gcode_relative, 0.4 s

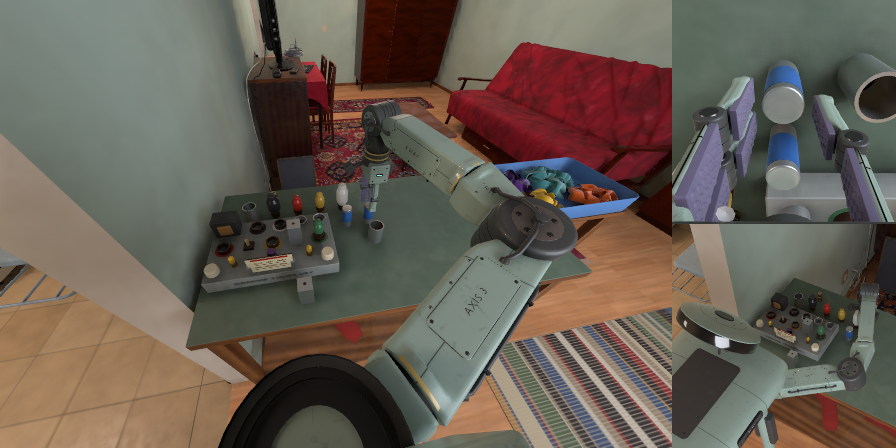R 743 -214 87, 0 0 -100, -100 0 0, 41. Base. Camera 236 -14 530, 69 -13 -71, -18 -98 0

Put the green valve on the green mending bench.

G91 G1 X-25.7 Y55.7 Z32.0
